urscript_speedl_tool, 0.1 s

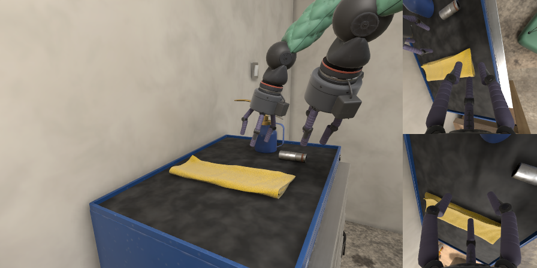R 149 203 714, -26 95 16, 94 21 26, 75. L 232 146 509, -4 87 48, 90 24 -36, 36. Camera 289, -1 24 97, 100 6 0

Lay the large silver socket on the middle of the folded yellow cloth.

speedl(in_tool([0.003, 0.222, -0.022, -0.34, -0.27, 0.45]), a=5) # right
rq_move(68) # right
speedl(in_tool([0.000, 0.000, 0.000, 0.00, 0.00, 0.00]), a=5) # left
rq_move(165) # left
